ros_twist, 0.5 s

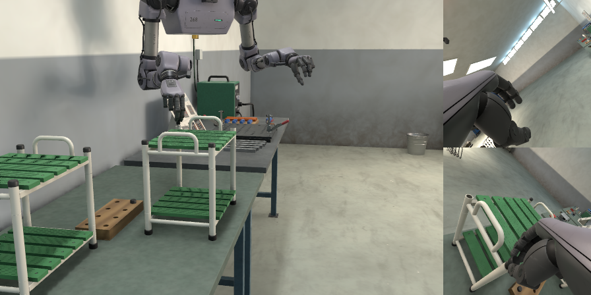R 371 -296 312, 3 0 -100, 97 -26 3, 12, tips 15 36 122, 22 63 125, 5 62 124, -12 43 56, -28 41 50. L 394 281 431, 63 -11 -77, -74 24 -63, 43, tips 15 -18 124, 23 -76 126, 5 -75 126, -11 -40 66, -27 -38 60. Base. Camera 1829 -1043 556, -82 53 -21, 54 84 0

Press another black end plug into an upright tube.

right_twist: {linear: {x: 0.000, y: 0.001, z: -0.019}, angular: {x: 0.00, y: 0.01, z: 0.00}}
right_gripper: {position: 0.000}
right_thumb: {thumb_x: 0.000, thumb_y: 0.000, thumb_z: 0.000}
right_index: {index_x: 0.000, index_y: 0.000, index_z: 0.000}
right_middle: {middle_x: 0.000, middle_y: 0.000, middle_z: 0.000}
right_ring: {ring_x: 0.000, ring_y: 0.000, ring_z: 0.000}
right_little: {little_x: 0.000, little_y: 0.000, little_z: 0.000}
left_twist: {linear: {x: 0.000, y: 0.000, z: 0.000}, angular: {x: 0.00, y: 0.00, z: 0.00}}
left_gripper: {position: 0.043}
left_thumb: {thumb_x: 0.000, thumb_y: 0.000, thumb_z: 0.000}
left_index: {index_x: 0.000, index_y: 0.000, index_z: 0.000}
left_middle: {middle_x: 0.000, middle_y: 0.000, middle_z: 0.000}
left_ring: {ring_x: 0.000, ring_y: 0.000, ring_z: 0.000}
left_little: {little_x: 0.000, little_y: 0.000, little_z: 0.000}
cmd_vel: {linear: {x: 0.000, y: 0.000}, angular: {z: 0.000}}
